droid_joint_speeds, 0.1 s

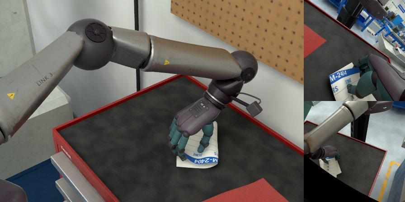R joints 30 82 -55 45 52 110 169, 419 -388 15, 1 3 -100, -55 84 2, 35, tips 15 21 124, 21 72 125, 4 71 125, -12 69 122, -28 69 109. Torso joints 820. Camera -317 -375 720, 79 9 -60, 12 -99 1

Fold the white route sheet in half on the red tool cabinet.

[-0.10, -0.03, -0.04, 0.16, -0.09, -0.12, -0.20, 0.65, 0.000, 0.000, 0.000, 0.000, 0.000, 0.000, 0.000, 0.000, 0.000, 0.000, 0.000, 0.000, 0.000, 0.000, 0.000, 0.000]
